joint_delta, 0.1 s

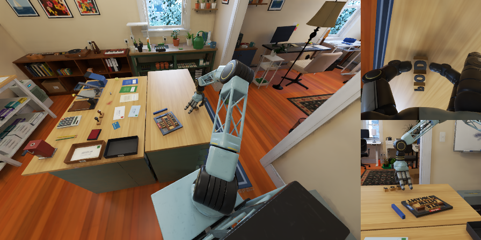R joints 48 58 31 78 -33 53 -102, 753 -403 36, 0 0 -100, -5 100 0, 39, tips 0 -33 158, 30 117 164, 0 30 160, -30 122 159. Torso joints 554. Camera 11 167 845, 60 -31 -74, -45 -89 0

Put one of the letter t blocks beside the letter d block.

R495488502508504504508501t500499500i500504496m500499500r500503497
